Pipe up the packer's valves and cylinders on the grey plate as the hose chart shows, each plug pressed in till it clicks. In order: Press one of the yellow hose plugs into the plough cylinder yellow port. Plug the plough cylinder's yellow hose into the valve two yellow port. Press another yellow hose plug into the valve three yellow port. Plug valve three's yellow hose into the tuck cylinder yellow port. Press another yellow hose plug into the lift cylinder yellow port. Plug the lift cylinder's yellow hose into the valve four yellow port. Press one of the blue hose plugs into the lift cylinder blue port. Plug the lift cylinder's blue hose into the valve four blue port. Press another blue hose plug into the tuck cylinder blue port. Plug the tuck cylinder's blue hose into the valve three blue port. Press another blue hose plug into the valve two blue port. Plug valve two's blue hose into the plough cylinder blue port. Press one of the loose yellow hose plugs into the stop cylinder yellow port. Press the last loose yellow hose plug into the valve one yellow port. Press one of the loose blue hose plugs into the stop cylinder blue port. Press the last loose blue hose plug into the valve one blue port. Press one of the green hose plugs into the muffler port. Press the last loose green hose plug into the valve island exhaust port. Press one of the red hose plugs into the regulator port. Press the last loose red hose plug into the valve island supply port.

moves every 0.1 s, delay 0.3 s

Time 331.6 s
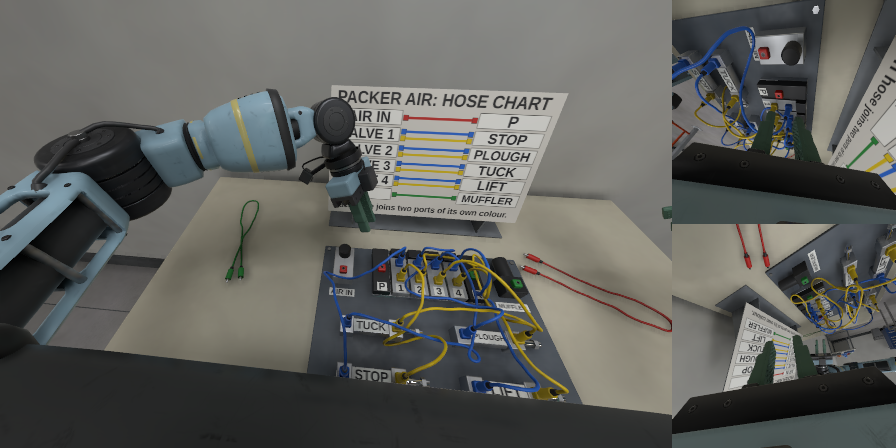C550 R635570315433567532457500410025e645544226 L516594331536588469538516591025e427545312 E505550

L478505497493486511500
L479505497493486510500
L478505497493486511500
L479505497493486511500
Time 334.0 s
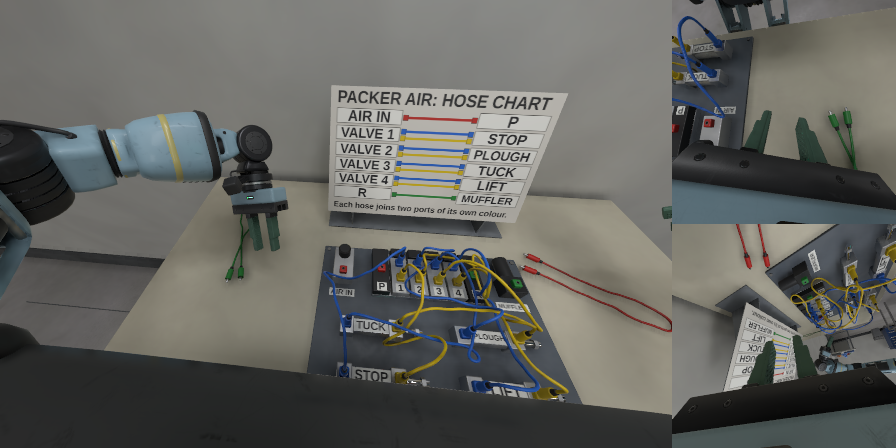C550 R635570315433567532457500410025e645544226 L459606323511576436405528517049e401541305 E505550

L474507496493486510500
L474508496494487510500
L477508497495490508500
L487505499497494504500
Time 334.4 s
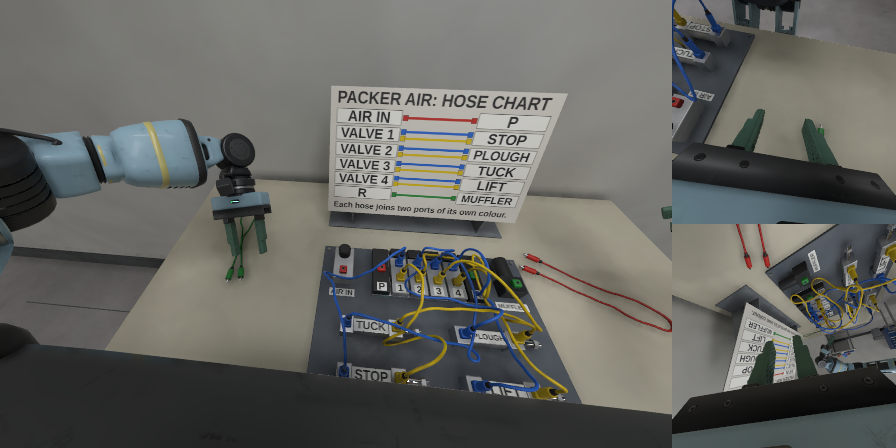C550 R635570315433567532457500410025e645544226 L450608321513572431401514496053e397542303 E505550

L496502500
hold
hold
L498508499499499502500
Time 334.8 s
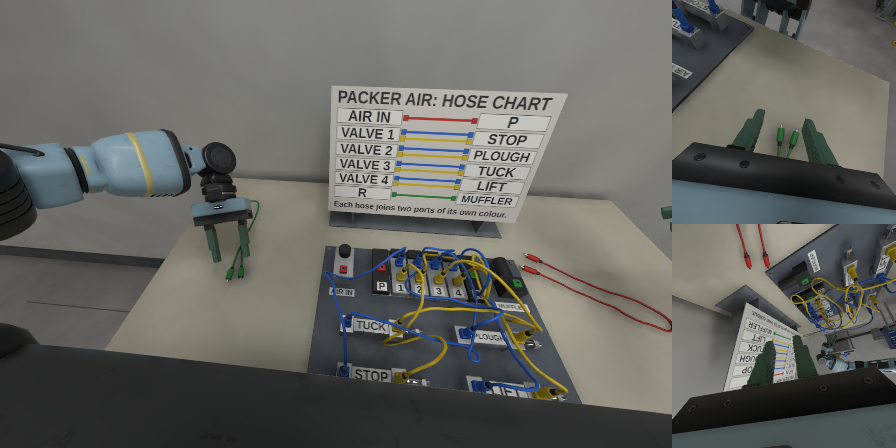C550 R635570315433567532457500410025e645544226 L441611320516568428402503480053e393544300 E505550

L497516499499498503500e504506503
L497517499499498501500e503505502
L499512501
L500506500
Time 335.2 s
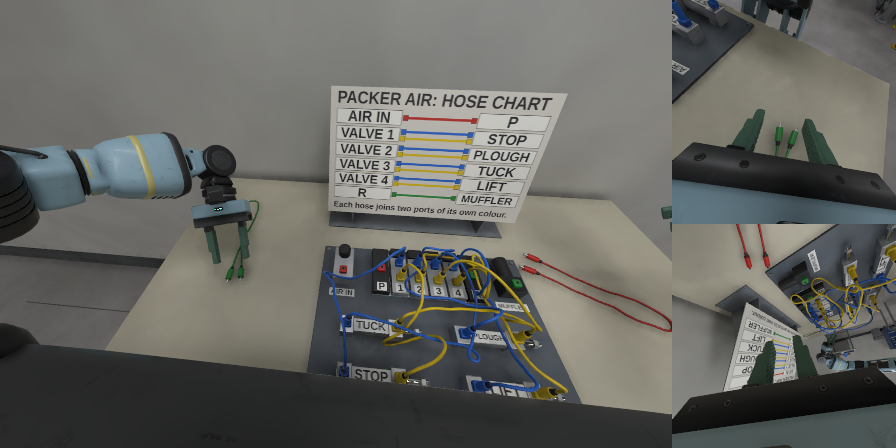C550 R635570315433567532457500410025e645544226 L440614320516567428402500479053e394545301 E505550

L500502500
hold
hold
L500500500500500501472
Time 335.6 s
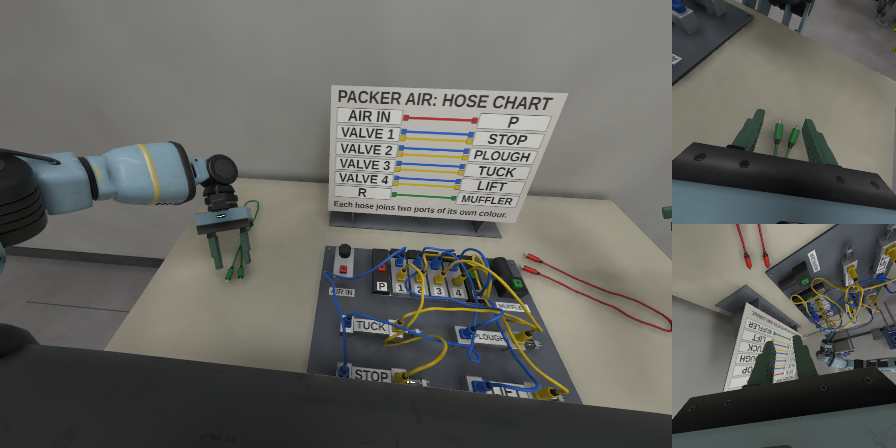C550 R635570315433567532457500410025e645544226 L440618320517567428402500478053e394546301 E505550

hold
L501500500500500500500
hold
L500500500
hold
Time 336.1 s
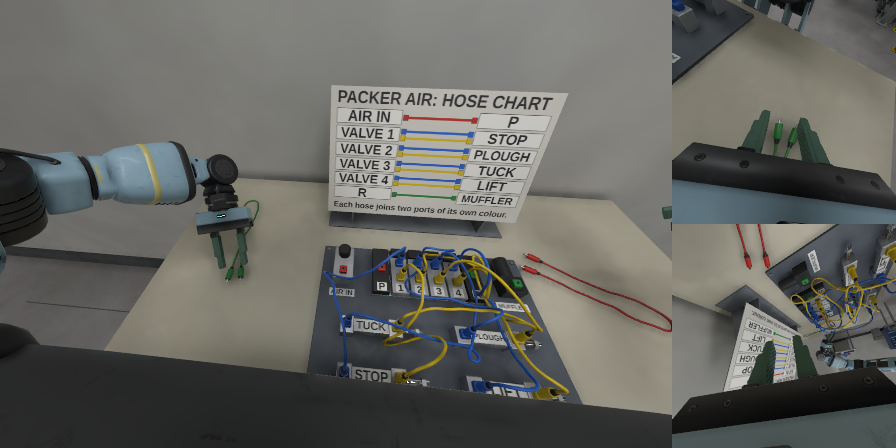C550 R635570315433567532457500410025e645544226 L440618320516567428402499478032e394546301 E505550

L500501500
L500505500
L501510501500499500500
L502518501500498500500
L502523501500497500500
L501520501
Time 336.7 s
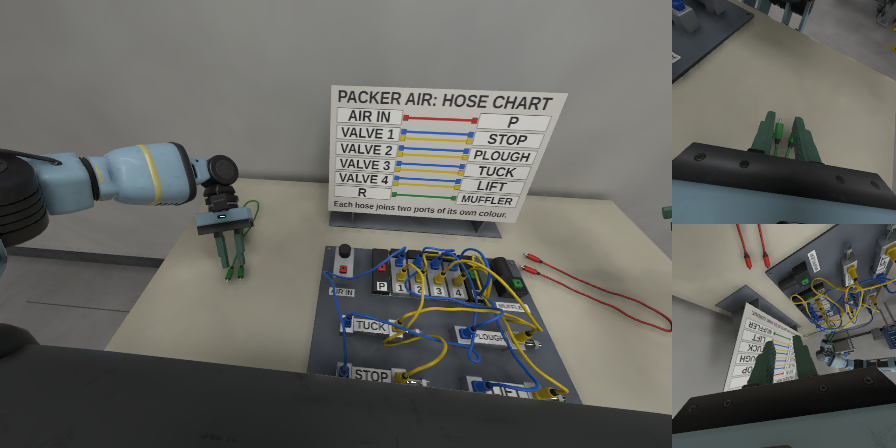C550 R635570315433567532457500410025e645544226 L440618320516567428402500478025e394547301 E505550

L501513501
L501507500
L500504499
hold
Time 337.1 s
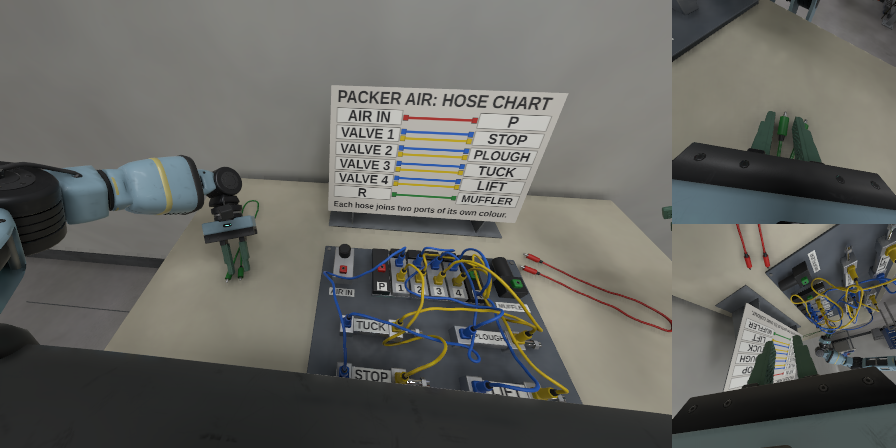C550 R635570315433567532457500410025e645544226 L440627320518567428403500475025e396552302 E505550

L500501500
L500500500500500500475
hold
hold
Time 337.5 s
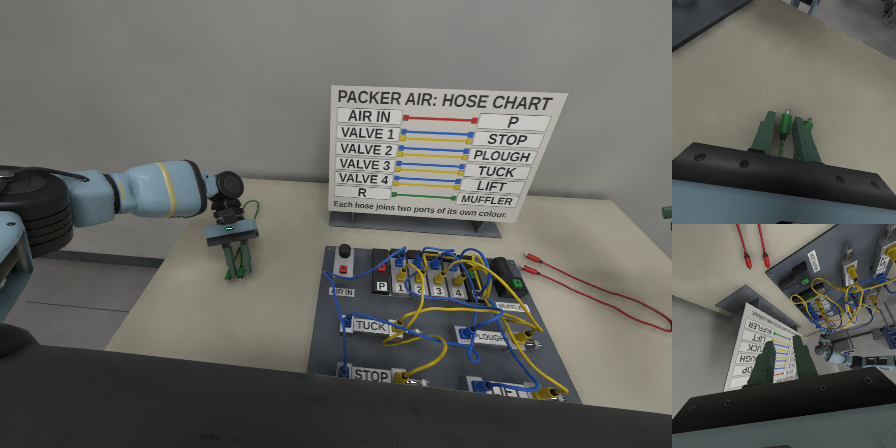C550 R635570315433567532457500410025e645544226 L441629320519567428403500475025e397553302 E505550

hold
hold
hold
L500491501
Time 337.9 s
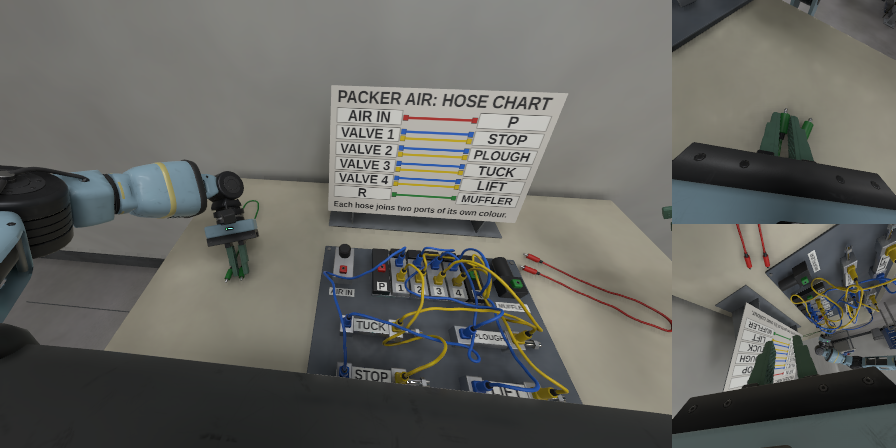C550 R635570315433567532457500410025e645544226 L441629320519567428403500475012e397553302 E505550

L499480501
L498469502501501500500e492479497
L497461503503502500500e490474496
L496454504506503501500e488469493
L495450505508505502500
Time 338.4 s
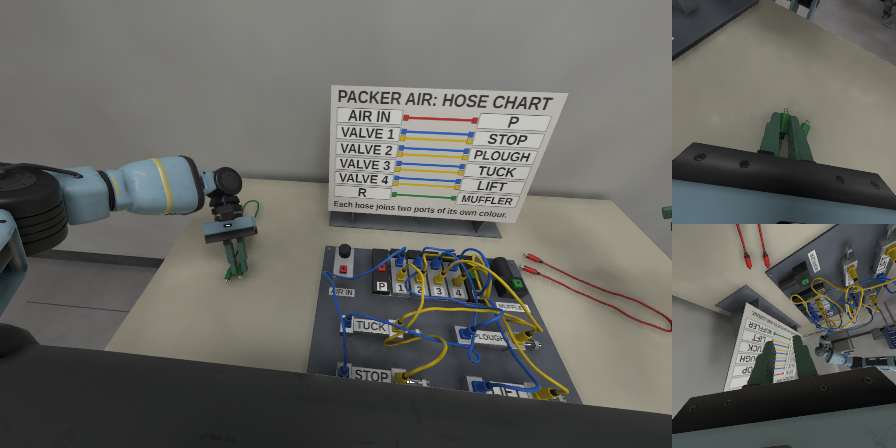C550 R635570315433567532457500410025e645544226 L440625320518567428403500475012e396551301 E505550

L495448505510507502500
L495449505511508502500
L495449507513508502500e493469490
L496449508514508502500e495469489
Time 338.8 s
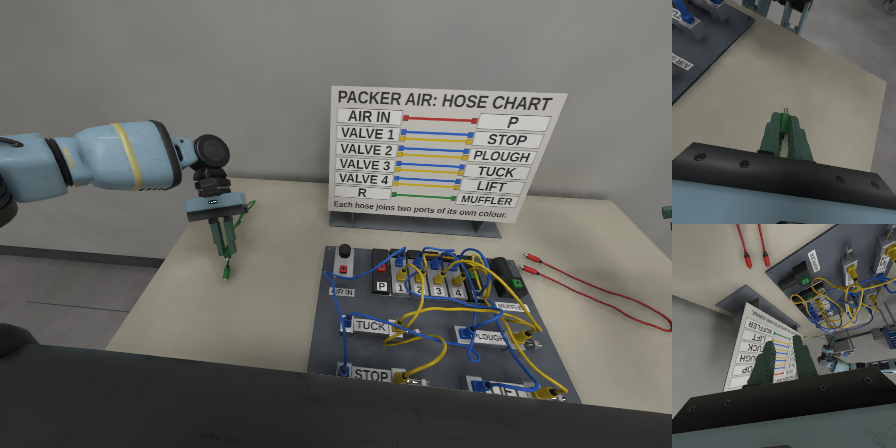C550 R635570315433567532457500410025e645544226 L439605322514574434402500480012e391538299 E505550

L496449508515509502500e496470488
L497449508515510501500e496472487
L497452506515510500500e496476487
L497451507516510499500
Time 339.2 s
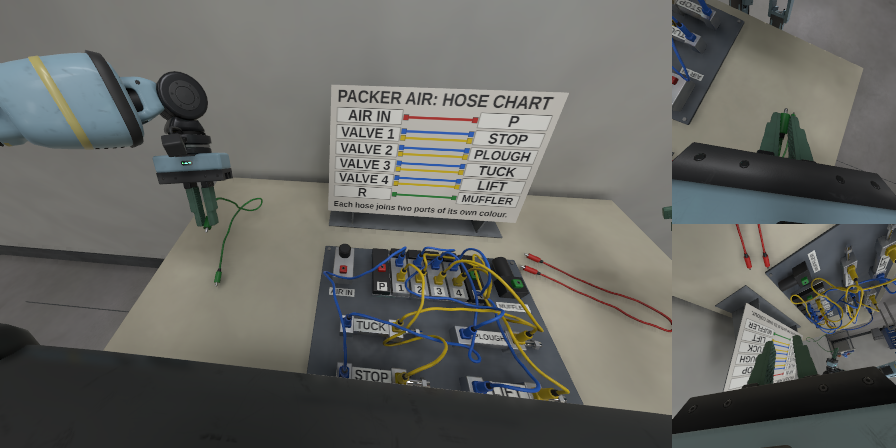C550 R635570315433567531457500409025e645544226 L437583325504585448400500492012e387525293 E505550

L498453505515510499500
L499453505515509498500
L499455505515509498500
L499455506516510497500e497483486
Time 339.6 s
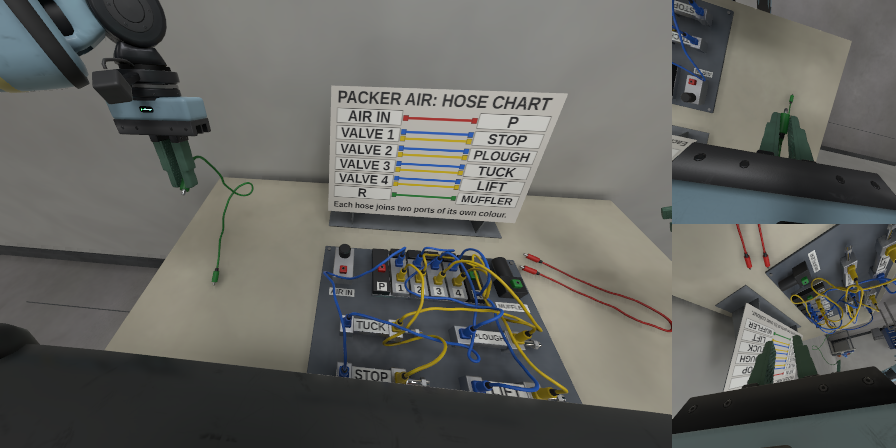C550 R635570315433567532457500410025e645544226 L435561328498595470400500507012e385514287 E505550

L500455506516510497500e497484485
L501455505515509496500e498487488
L501454505515510495500e497489488
L500454505515510495500e497489488
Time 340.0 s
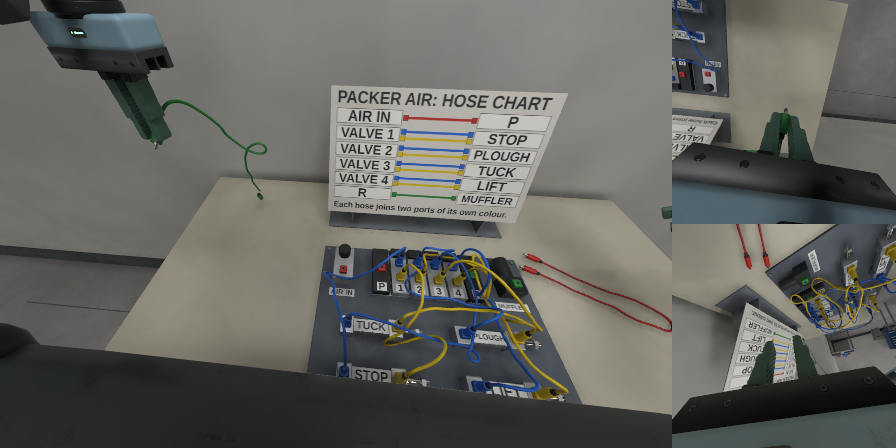C550 R635570315433567532457500410025e645544226 L435540330498600494402500521012e383506281 E505550

L500454502515509494500e497491488
L501453499514509494500
L501452494514510493500e496498493
L501453488515510492500e494500493
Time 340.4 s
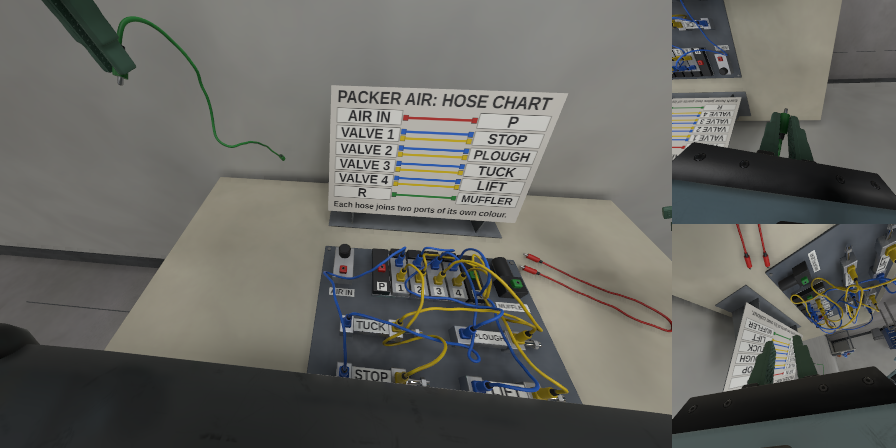C550 R635570315433567532457500410025e645544226 L435520333506598517407500536012e382501276 E505550

L500455482514510492500e493502493
L500455475513509492500e493501492
L500457469512509491500e493502493
L500460466512509491500
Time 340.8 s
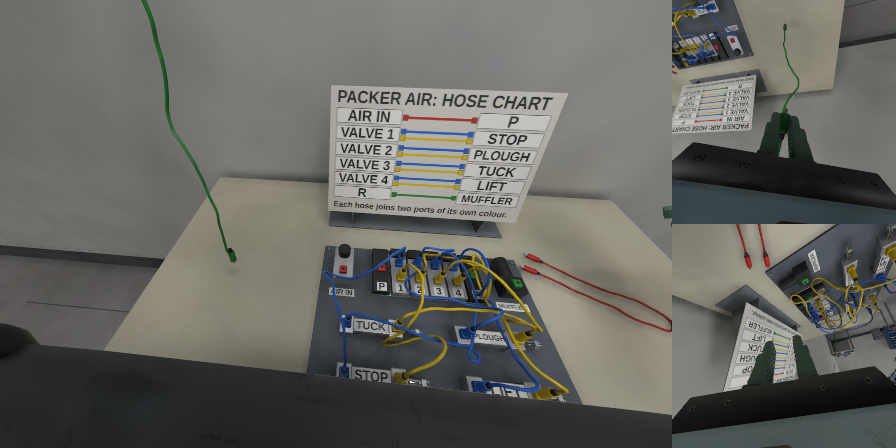C550 R635570315433567532457500410025e645544226 L435499330520591536413500549012e380499272 E505550

L500461464511508492500e496499492
L500460463509508492500e499495494
L500464468507507493500e501493494
L500469472506505494500
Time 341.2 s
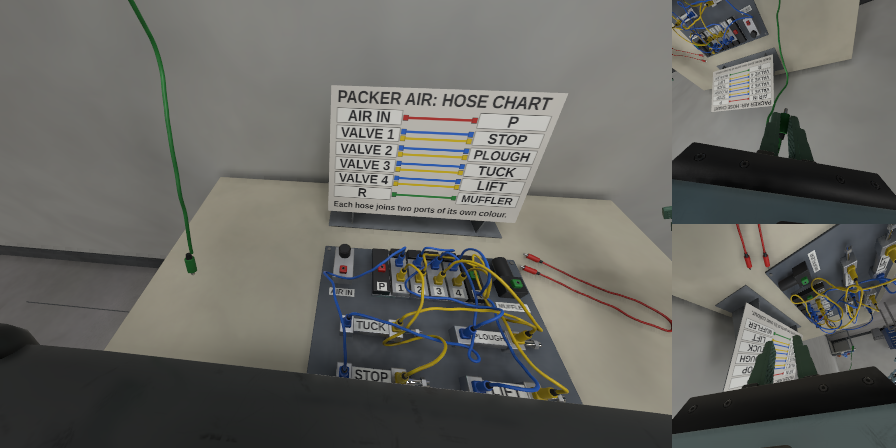C550 R635570315433567532457500410025e645544226 L435480317537579549421500561012e377500268 E505550

L499476478505504496500
L499480482503503497500
L500486488502502498500
L500491492
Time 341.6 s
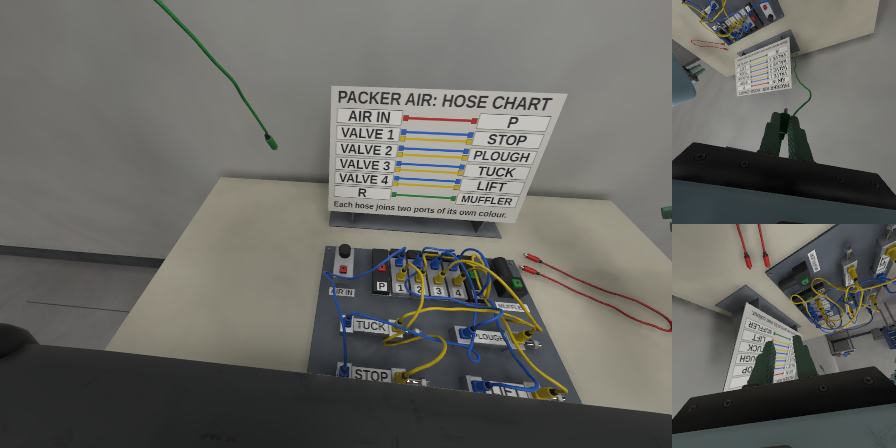C550 R635570315433567532457500410025e645544226 L435464303550568553427500568012e377497265 E505550

L500495496501500499500
hold
hold
hold
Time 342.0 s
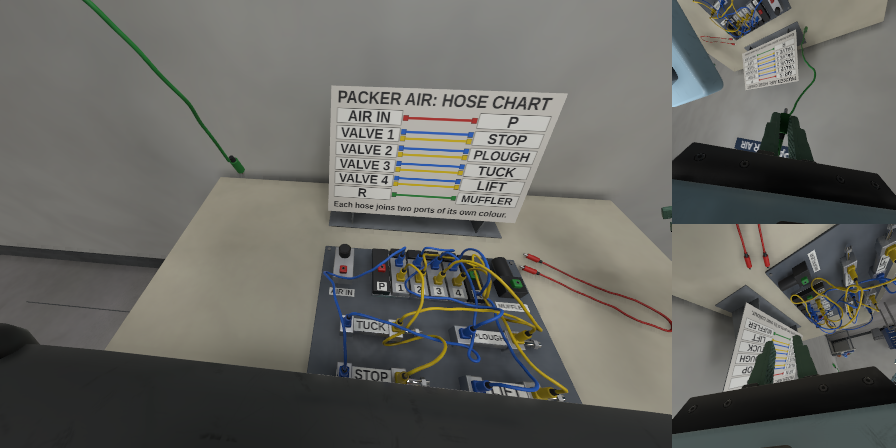C550 R635570315433567532457500410025e645544226 L435458297554565554429500571012e379494264 E505550

hold
B500499500
B499497500
B499494500
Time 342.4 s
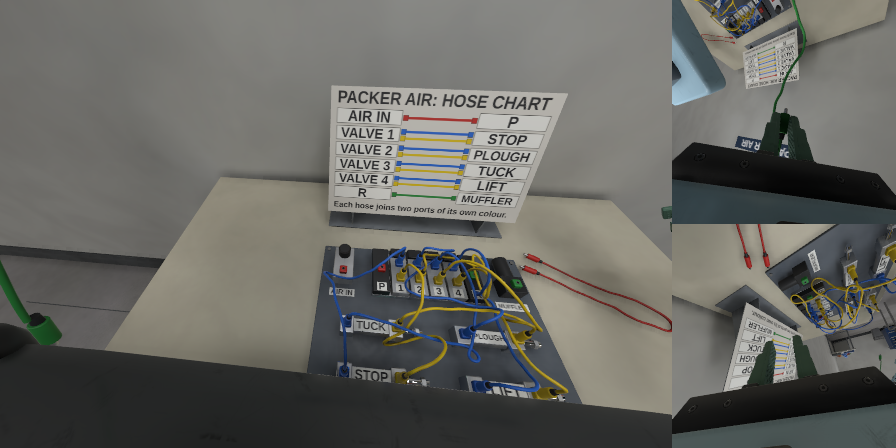C550 R635570315433567532457500410025e645544226 L435457296554564554429500571012e379494264 E505550

B499491500
B498489500
B498486500
B497483500
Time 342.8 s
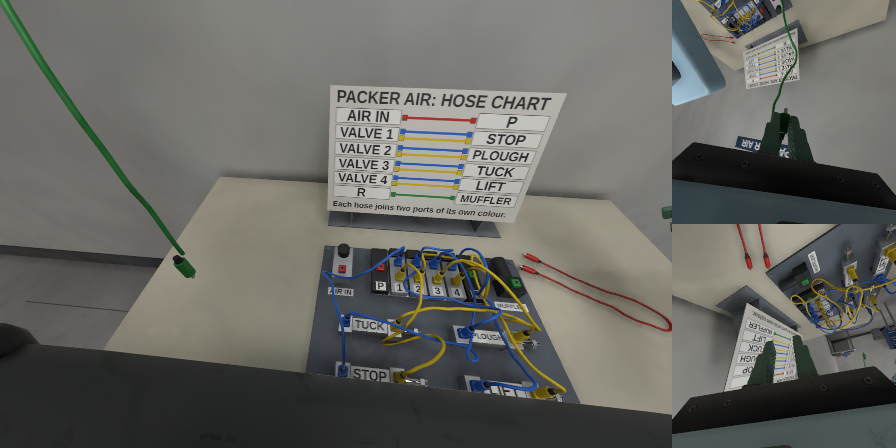C550 R635570315433567532457500410025e646544226 L435457296554564554429500571012e379494264 E505550

B497481500
B497479500
B496476500
B495474500
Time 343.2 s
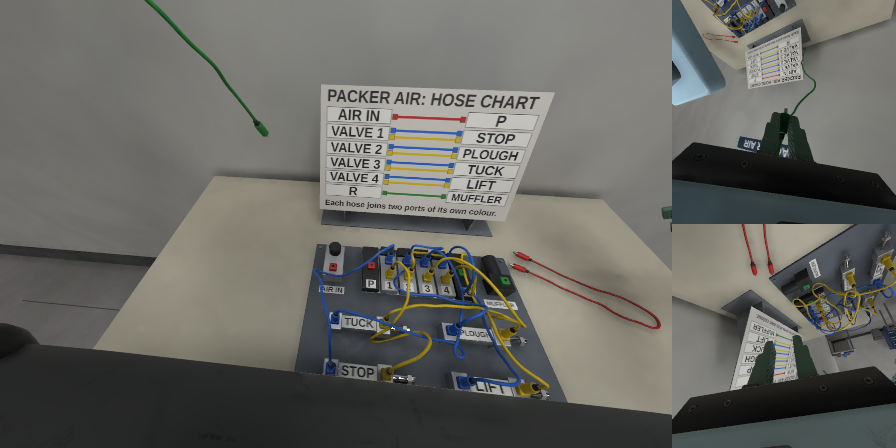C550 R635570315433567532457500410025e645544226 L435457296554564554429500571012e379494263 E505550

B495472500
B496470500
B495468500
B495467500
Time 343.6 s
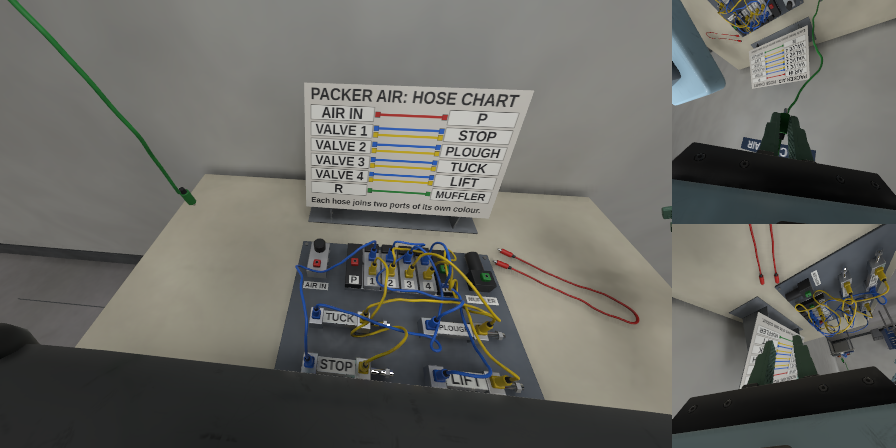C550 R635570315433567532457500410025e645544226 L435457296554564554429500571012e379494263 E505550

B494465500
B494463500
B494463500
B494462500
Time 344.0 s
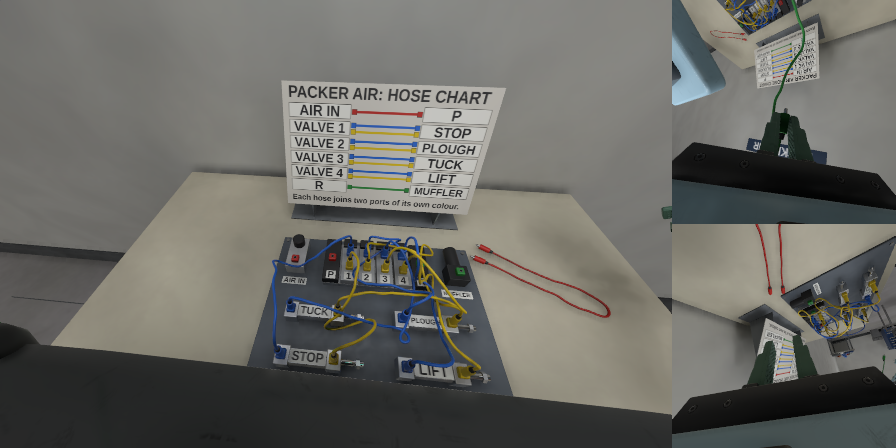C550 R635570315433567532457500410025e645544226 L435457296554564554429500571012e379494263 E505550

B494462500
B494461500
B494461500
B493461500
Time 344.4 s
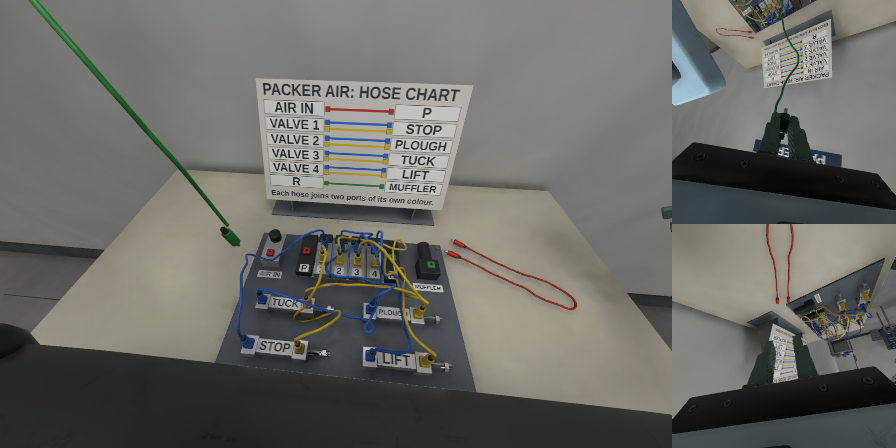C550 R635570315433567532457500410025e647544225 L435457296554564554429500571012e381494263 E505550

L500500500 B493461500
B494461500
B494461500
B494462499
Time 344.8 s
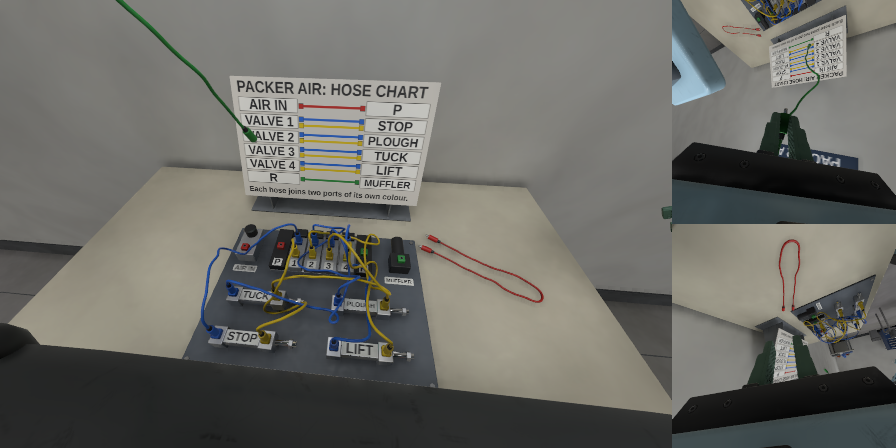C550 R635570315433567532457500410025e647544225 L435457296554564554429500571012e380494263 E505550

B494464499
B494466500
B495467501
B495467500
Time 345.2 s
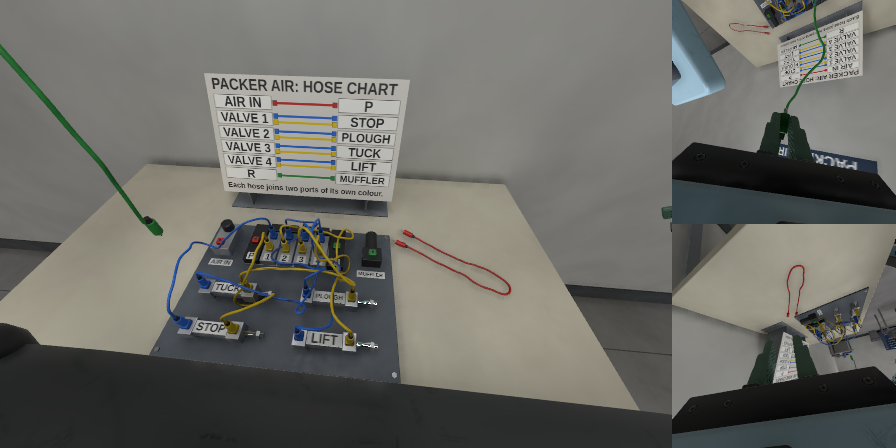C550 R635570315433567532457500410025e647544225 L435457296554564554429500571012e380494263 E505550

B495469500
B495472500
B496474500
B496476500
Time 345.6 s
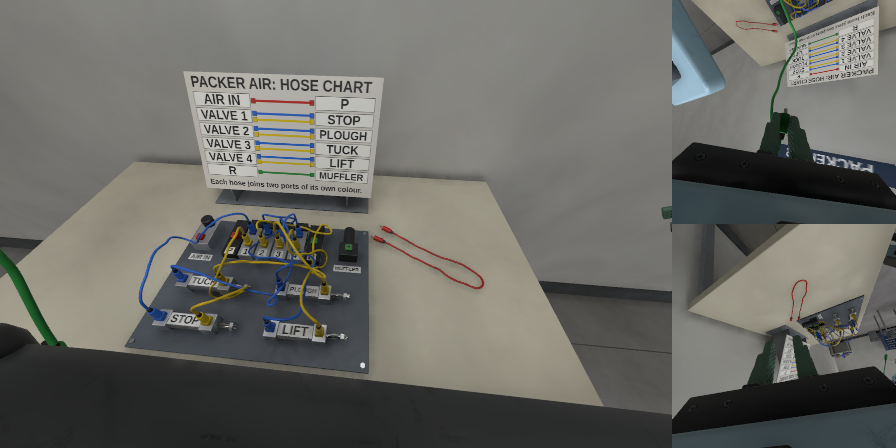C550 R635570315433567532457500410025e645544226 L435457296554564554429500571012e379494264 E505550

B497478500
B497480500
B497483500
B497486500
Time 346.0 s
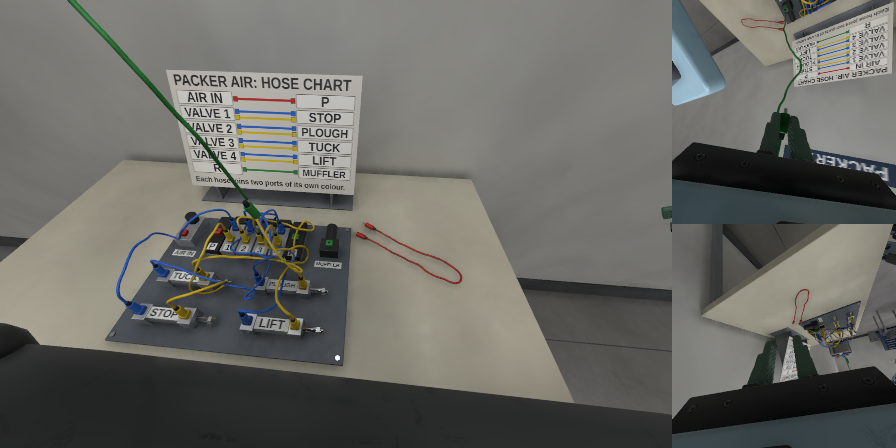C550 R635570315433567532457500410025e645544226 L435457296554564554429500571012e378494264 E505550

B498488500
B499491500
B499494500
B499496500
